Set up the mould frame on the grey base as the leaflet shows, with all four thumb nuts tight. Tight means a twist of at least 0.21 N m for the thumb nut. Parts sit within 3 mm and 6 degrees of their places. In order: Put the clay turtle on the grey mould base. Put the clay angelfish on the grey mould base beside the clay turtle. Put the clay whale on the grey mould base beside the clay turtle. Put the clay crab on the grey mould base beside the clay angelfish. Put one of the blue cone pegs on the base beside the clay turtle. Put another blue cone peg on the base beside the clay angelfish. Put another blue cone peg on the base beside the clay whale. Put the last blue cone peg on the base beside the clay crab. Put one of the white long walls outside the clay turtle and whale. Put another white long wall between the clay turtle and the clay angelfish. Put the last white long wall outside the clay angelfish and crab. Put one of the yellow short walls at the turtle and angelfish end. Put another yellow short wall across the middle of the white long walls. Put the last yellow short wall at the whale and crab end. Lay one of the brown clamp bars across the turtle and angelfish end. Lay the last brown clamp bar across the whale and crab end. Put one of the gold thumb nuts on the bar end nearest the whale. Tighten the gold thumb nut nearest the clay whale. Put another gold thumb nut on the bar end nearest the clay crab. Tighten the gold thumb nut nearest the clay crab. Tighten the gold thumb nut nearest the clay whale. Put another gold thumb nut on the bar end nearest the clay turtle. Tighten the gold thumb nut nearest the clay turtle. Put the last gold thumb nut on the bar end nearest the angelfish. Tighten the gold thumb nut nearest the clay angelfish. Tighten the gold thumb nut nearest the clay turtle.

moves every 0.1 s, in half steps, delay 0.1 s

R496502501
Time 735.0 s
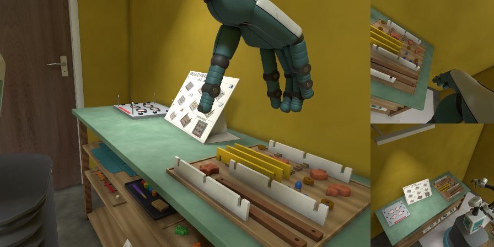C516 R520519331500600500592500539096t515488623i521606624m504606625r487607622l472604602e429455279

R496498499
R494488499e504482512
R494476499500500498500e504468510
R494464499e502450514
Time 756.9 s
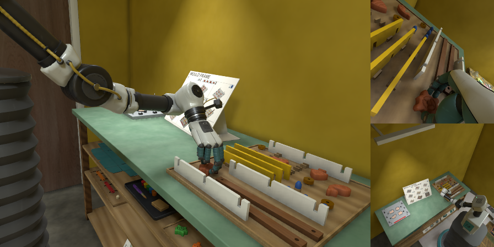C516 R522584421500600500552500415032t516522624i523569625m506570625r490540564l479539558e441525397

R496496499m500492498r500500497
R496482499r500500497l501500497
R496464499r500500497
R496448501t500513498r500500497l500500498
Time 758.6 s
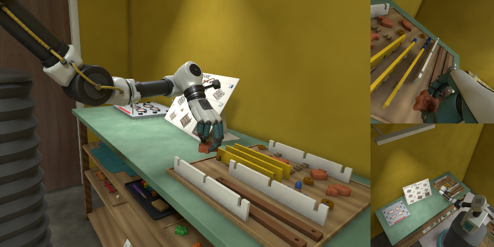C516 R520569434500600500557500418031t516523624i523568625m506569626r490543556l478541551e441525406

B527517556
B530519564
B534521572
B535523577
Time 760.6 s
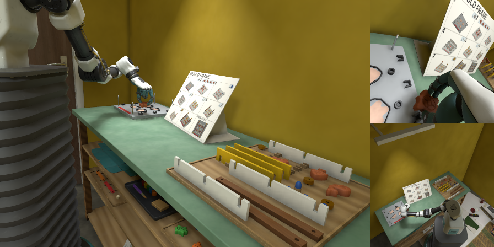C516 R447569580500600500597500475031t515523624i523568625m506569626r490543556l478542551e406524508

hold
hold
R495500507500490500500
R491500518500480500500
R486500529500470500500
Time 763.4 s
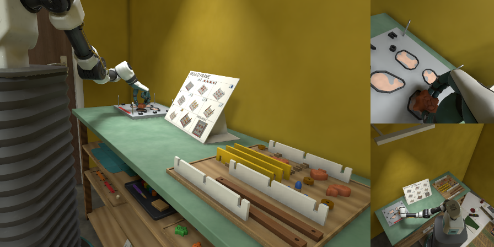C516 R439576603500600500583500555031t515523624i523568625m506569626r490543556l478542551e404523509

R501518508500492498500
R503522506500492498500
R500518502
R500516500
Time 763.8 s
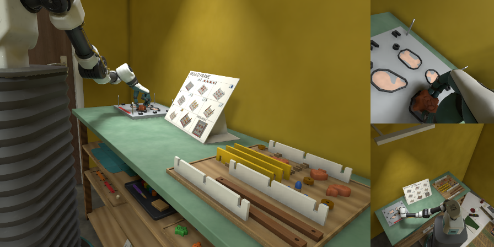C516 R439580604501600500581499559031t515523624i523568625m506569626r490543556l478542551e405522510

R498512500
R498508500
R498504498
hold
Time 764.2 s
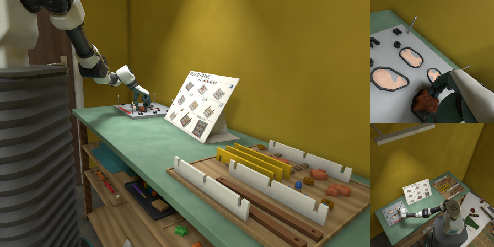C516 R439581604501600500581499559031t515523624i523568625m506569626r490543556l478542551e405521511

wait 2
Rt500509498i500497499m500495498
Rt500499500i500499500m500499500
Rt500498500i500502500m500502500
Rt500496500i500504500m500504500
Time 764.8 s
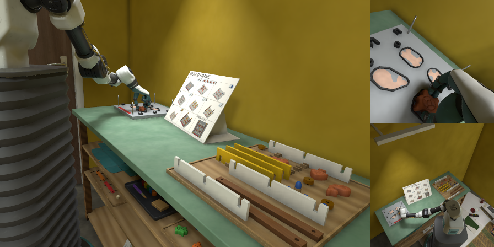C516 R439581604501600500581499559033t515521624i523569625m507570626r490543556l478542551e405521511

Rt500493500i500509500m500510500r500499502l500499501
Rr500497503l501498505
Rt500497500m500504499r500499505l500499503
Rr500499504l501498505
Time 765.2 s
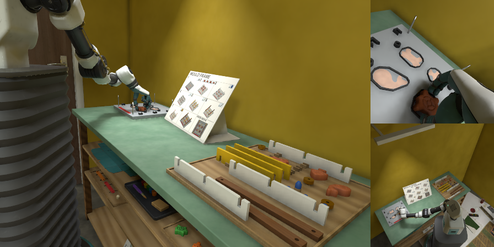C516 R439581604501600500581499559049t515514625i523578625m507580626r490541559l478540554e405521511

R500486500t500501500l501499504
R500462500r500500502
R506444485500506500500r500500502l500500502
R513440455500516500500r500500502
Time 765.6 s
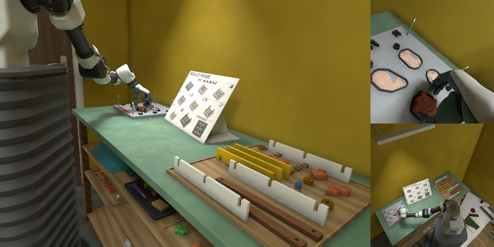C516 R440575604501600500581499558048t515515624i523578625m507579625r490541563l479539558e405522510

R522454425500526500500r500500502l500500501
R530472408500532500500r500500502
R534490399498536500500r500500502
R534498397498538500500
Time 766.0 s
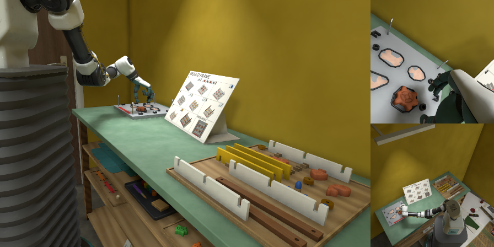C516 R445568587501600501591499541048t515515624i523578625m507579625r490541565l478539559e407532498

R530502408498534500500
R522504425498528500500
R515502453498518500500
R506502477
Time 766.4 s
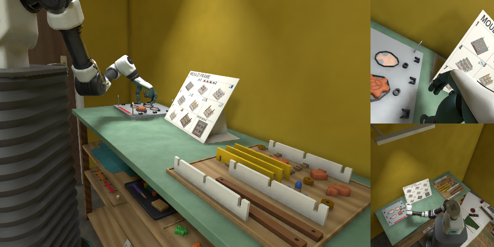C516 R450568573500600500597500523048t515515624i523578625m507579625r490541566l479539559e410538489

hold
hold
R498502500500500498500
hold
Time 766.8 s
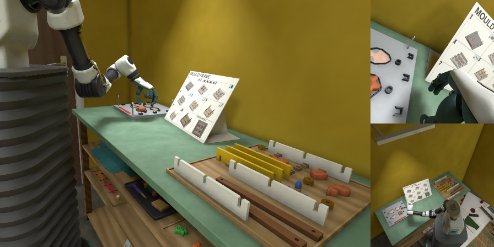C516 R451568572500600500598500522048t515515624i523578625m507579625r490541566l479539559e410538489

hold
hold
B498498500
B493495499
B488491497
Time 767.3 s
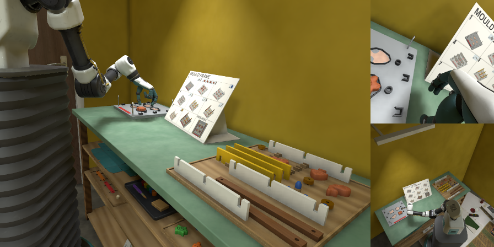C516 R451568571501600499598499521048t515515624i523578625m507579625r490541566l479539559e411538488

B483487496
B478483495
B474480494
B470477493
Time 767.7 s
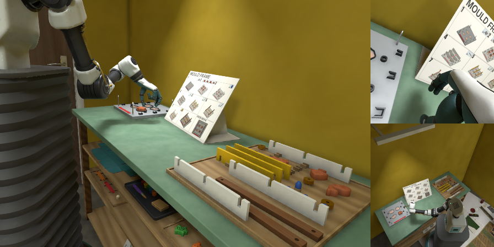C516 R461568559501600500598499520048t515515624i523578625m507579625r490541566l479539559e418538479

R500500498 B467474492
B463471491
B461470490
B459468490
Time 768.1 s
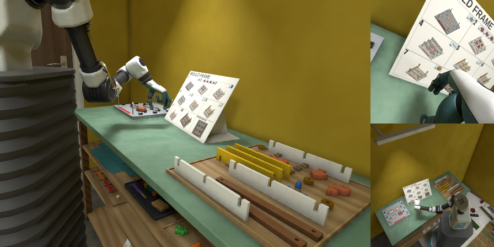C516 R473568543501600500598499518048t515515624i523578625m507579625r490541566l479539559e429538462

B457467490
B456466490
B456467490
B457467490
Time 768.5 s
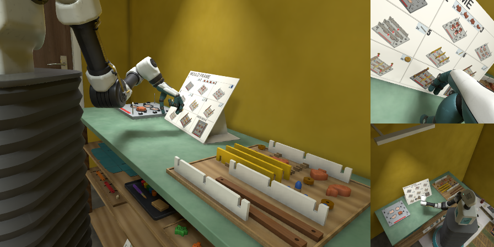C516 R489568522501600500599499515048t515515624i523578625m507579625r490541566l479539559e443538442

B458468490
B460469490
B461470491
B464472492
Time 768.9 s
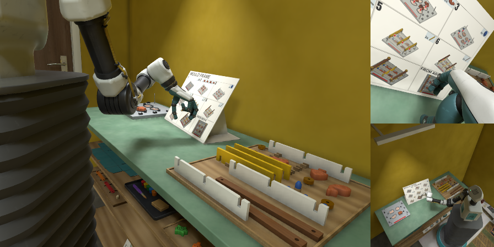C516 R505568499501600500599499512048t515515624i523578625m507579625r490541566l479539559e455538423

B467475492
B471478493
B475481494
B480484495
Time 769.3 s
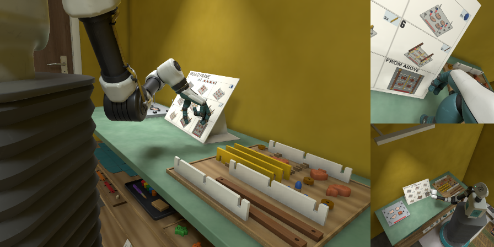C516 R515568484501600500600499510048t515515624i523578625m507579625r490541566l479539559e464538408

B484487496
B490492498
B494496499
hold
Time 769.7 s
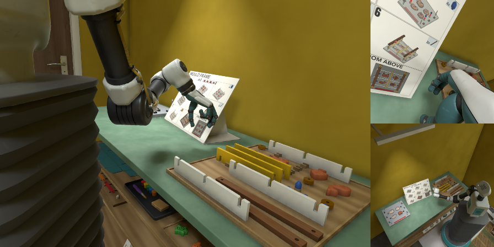C516 R518568479501600500600499509048t515515624i523578625m507579625r490541566l479539559e467538402

hold
hold
hold
hold
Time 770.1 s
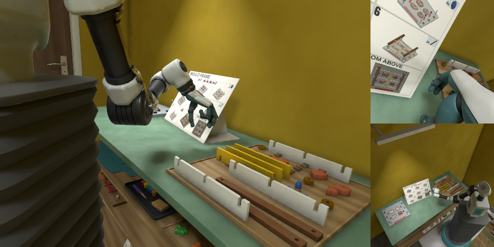C516 R518568479501600500600499509048t515515624i523578625m507579625r490541566l479539559e467538402

hold
R522500484500504500500t500498500i501503500m500502500
R549500466500508500500
R576502447500510500500t500498500
R589502439500512500500
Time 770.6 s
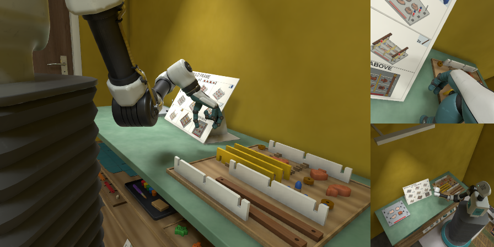C516 R526568474500600500600500505052t515514624i524581625m507580625r490541566l479539559e474538398

R597502434500514500500
R597500434500514500500
R597500434500514500500
R597500436500514500500
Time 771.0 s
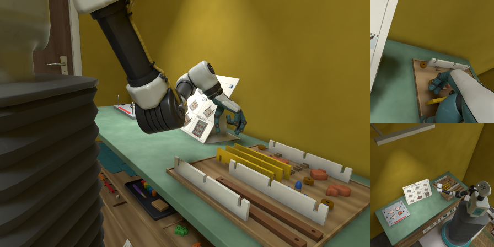C516 R546568461500600500600500496052t515513624i524581625m507581625r490541566l479539559e491536388

R599500433500514500500
R597500434500514498500
R595500434500514498500
R597500436500514500500
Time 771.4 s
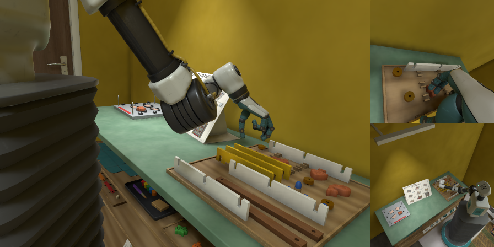C516 R566568448500600500599500486052t515513624i524581625m507581625r490541566l479539559e506530378

R597500436500514500500
R597500436500514500500
R597500434500514498500
R595502436502512498500
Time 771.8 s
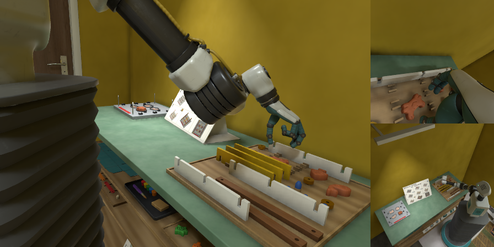C516 R586568435500600500597500476052t515513624i524581625m507581625r490541566l479539559e517521372

R595508434500512498500
R589516439500512500500
R568526455500510500500
R542532471500508498500
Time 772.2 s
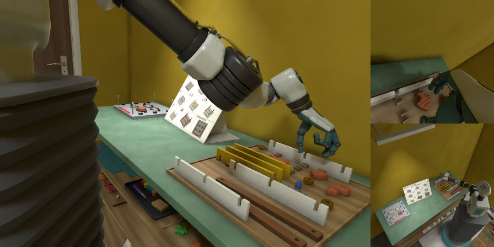C516 R604571423499600500595501469052t515513624i524581625m507581625r490541566l479539559e522515373

R516526487500504498500
R504512497
hold
hold
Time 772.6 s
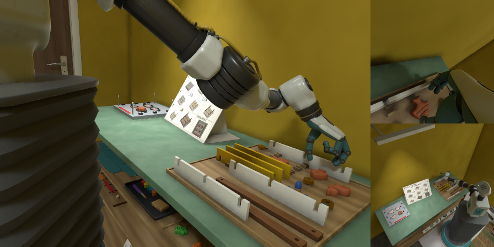C516 R606574421500600500594500467052t515513624i524581625m507581625r490541566l479539559e521516376

hold
hold
R493522495
R490544489
R490552489
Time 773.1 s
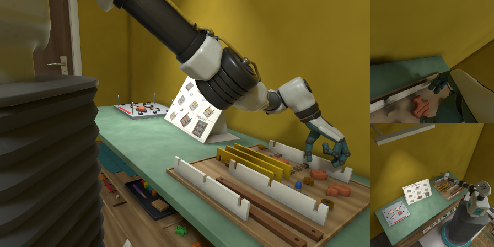C516 R605578420500600500594500467052t515513624i524581625m507581625r490541566l479539559e520517377

R495540497
R496524501
hold
hold
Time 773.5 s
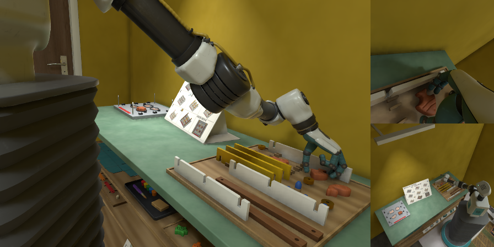C516 R605584420500600500594500467052t515513624i524581625m507581625r490541566l479539559e518518379

hold
Rt500506500i500495500m500495500
hold
Ri500495500m500495500
Rt500504500i500496500m500495500
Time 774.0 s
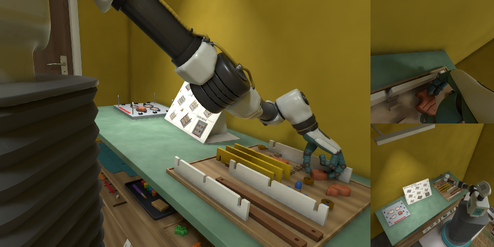C516 R605584420500600500594500467042t515518625i524575625m507576625r490541566l479539559e518519379

Rt500504500i500496500
Rt500499500i500496500m500501500
Ri500496501
Ri500496501
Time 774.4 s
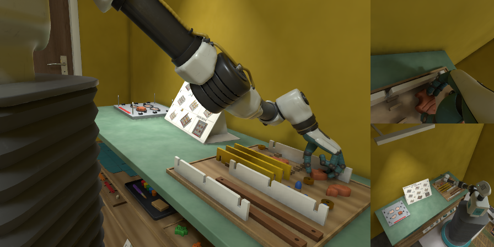C516 R605584420500600500594500467040t515518625i524571625m507576625r490541566l479539559e518518379

Ri500495500
Ri500493500
Ri500493500
R498496500i499494500
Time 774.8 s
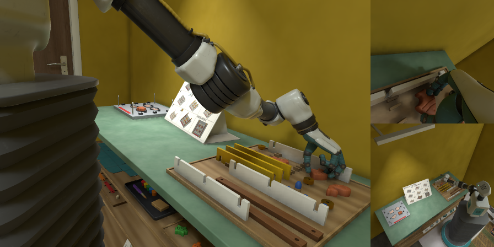C516 R605584420500600500594500467038t515517625i524565626m507576625r490541566l479539559e518518379

R498474500t500507499i499498499m500497500
R498446500t501513498i499497498m499495499r500500497l500500497
R492418503t501517497i499495497m499494498l501500497
R480406511500496500500i499492497m500495498r500500497
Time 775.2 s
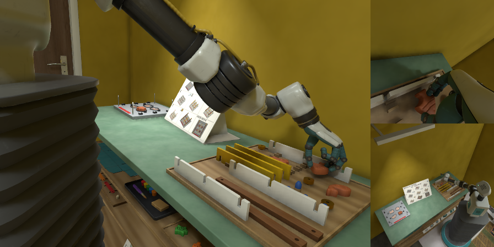C516 R604572421501600500594499467033t514521624i524566625m506573624r490541563l479539557e521516373

R451420532500488500500t502514497i498490497m500495499r500500497l501501498
R423446551500482502500t502515497i498489497m500495499l501500498
R403472566500480502500t502516497i498488497m500493499r500500497l500500498
R400488569500478502500r500500497l500500498
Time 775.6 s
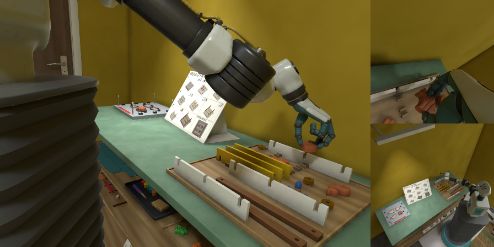C516 R592562429501600500597499477032t514521624i524565625m506572625r490541560l479540555e524513365

R398498571500478502500m500494499l500500498
R402500569500478500500t502517496r500501497l500501498
R400500571500478500500t502515497i499490497m500496499l500501498
R400502569500478500500t502512498i499492498m500497499
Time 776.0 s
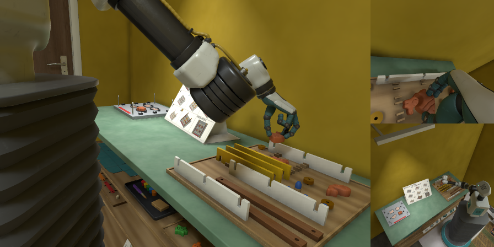C516 R570562444501600500600499494031t514521624i524564626m506572625r491541557l479541552e515523370

R398502571500478502500r499501499l500501499
R400502569500478502500t502506499i499494498m501500500l500501500
R400502569500476500500t500502500i500498500m500498500r499501501l500500501
R400502569500476500500t499499502i501500502m500497501r500498510l501498509
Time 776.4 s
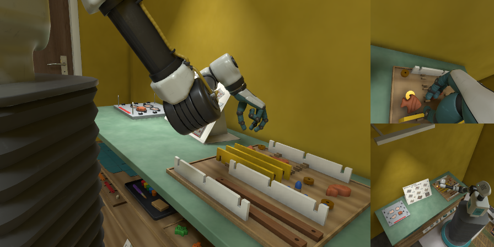C516 R552562456500600500600500507018t516530623i523557624m506570624r490542556l478542551e500533380

R400502569500478500500
R400502569500478500500t499502501i500497501m500496501
R402502569500478500500t500505500i500495500m500496500l500500501
R403502566500478500500t500505500i500494500m500495500
